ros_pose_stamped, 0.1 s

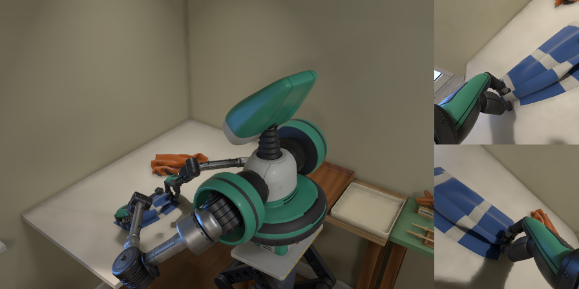R 526 -77 17, 1 0 -100, 100 -1 1, 3, tips 15 38 124, 23 54 125, 6 58 124, -10 41 57, -21 41 51. L 533 156 18, 1 -1 -100, -100 4 -1, 3, tips 15 -36 126, 24 -54 126, 7 -55 126, -10 -40 60, -21 -39 54. Base. Camera -424 848 1072, 52 -68 -51, -79 -61 0
right_pose: {position: {x: 0.5260, y: -0.0770, z: 0.0169}, orientation: {x: 0.710, y: 0.704, z: 0.006, w: 0.003}}
right_gripper: {position: 0.0029}
right_thumb: {thumb_x: 0.0154, thumb_y: 0.0379, thumb_z: 0.1236}
right_index: {index_x: 0.0234, index_y: 0.0537, index_z: 0.1250}
right_middle: {middle_x: 0.0061, middle_y: 0.0578, middle_z: 0.1243}
right_ring: {ring_x: -0.0097, ring_y: 0.0406, ring_z: 0.0571}
right_little: {little_x: -0.0213, little_y: 0.0408, little_z: 0.0514}
left_pose: {position: {x: 0.5331, y: 0.1561, z: 0.0178}, orientation: {x: -0.692, y: 0.722, z: -0.007, w: 0.002}}
left_gripper: {position: 0.0034}
left_thumb: {thumb_x: 0.0154, thumb_y: -0.0364, thumb_z: 0.1257}
left_index: {index_x: 0.0240, index_y: -0.0541, index_z: 0.1261}
left_middle: {middle_x: 0.0068, middle_y: -0.0555, middle_z: 0.1256}
left_ring: {ring_x: -0.0097, ring_y: -0.0398, ring_z: 0.0597}
left_little: {little_x: -0.0210, little_y: -0.0392, little_z: 0.0539}
base: {forward: 0.0000, left: 0.0000, turn_left: 0.000}

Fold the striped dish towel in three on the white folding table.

right_pose: {position: {x: 0.5267, y: -0.0783, z: 0.0165}, orientation: {x: 0.710, y: 0.704, z: 0.004, w: 0.002}}
right_gripper: {position: 0.0000}
right_thumb: {thumb_x: 0.0170, thumb_y: 0.0525, thumb_z: 0.1183}
right_index: {index_x: 0.0220, index_y: 0.0464, index_z: 0.1220}
right_middle: {middle_x: 0.0058, middle_y: 0.0521, middle_z: 0.1220}
right_ring: {ring_x: -0.0096, ring_y: 0.0415, ring_z: 0.0567}
right_little: {little_x: -0.0210, little_y: 0.0410, little_z: 0.0511}
left_pose: {position: {x: 0.5331, y: 0.1561, z: 0.0154}, orientation: {x: -0.691, y: 0.723, z: -0.005, w: 0.001}}
left_gripper: {position: 0.0000}
left_thumb: {thumb_x: 0.0174, thumb_y: -0.0588, thumb_z: 0.1178}
left_index: {index_x: 0.0217, index_y: -0.0443, index_z: 0.1225}
left_middle: {middle_x: 0.0059, middle_y: -0.0468, middle_z: 0.1213}
left_ring: {ring_x: -0.0098, ring_y: -0.0399, ring_z: 0.0583}
left_little: {little_x: -0.0210, little_y: -0.0402, little_z: 0.0519}
base: {forward: -0.0002, left: 0.0000, turn_left: 0.000}
